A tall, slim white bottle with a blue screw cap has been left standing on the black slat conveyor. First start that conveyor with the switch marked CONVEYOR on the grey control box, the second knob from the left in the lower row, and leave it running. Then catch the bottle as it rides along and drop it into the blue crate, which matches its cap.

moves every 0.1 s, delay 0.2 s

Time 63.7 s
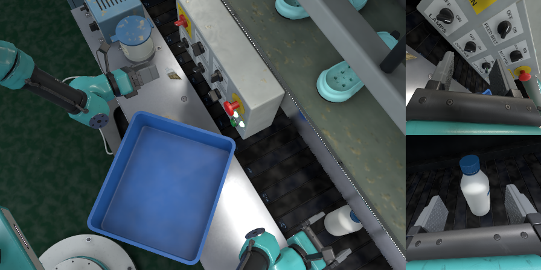C570 R581740274583525551552500415094 L464727386587512547541430442059

R504503502501500499500
R509507503501501498500
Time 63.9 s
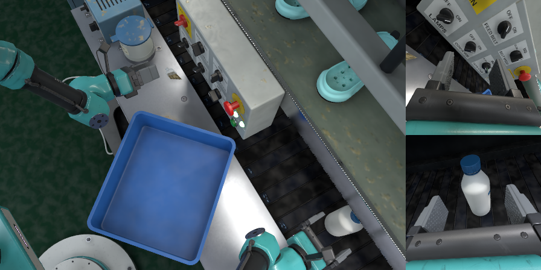C570 R581740274583525551552500415094 L464727386587512547541430442059

R515513505501502498500
R521517508
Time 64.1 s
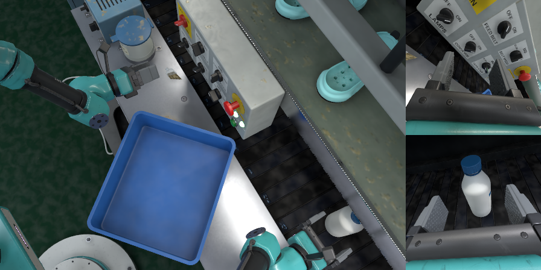C570 R583742275583523550552500414094 L464727386587512548541430442059

R525521510501501499500
R526520510
